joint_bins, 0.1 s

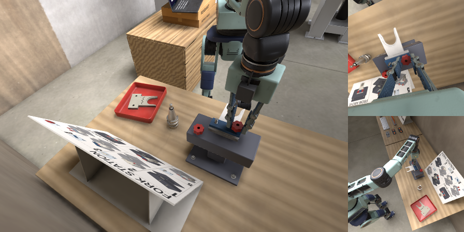R joints 31 75 73 55 112 -85 47, 683 -62 181, 0 0 -100, 44 90 0, 30. Torso joints 438. Camera 1001 -170 579, -63 -13 -76, -13 99 -7

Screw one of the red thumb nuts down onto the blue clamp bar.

127 127 125 128 131 129 168 38 128
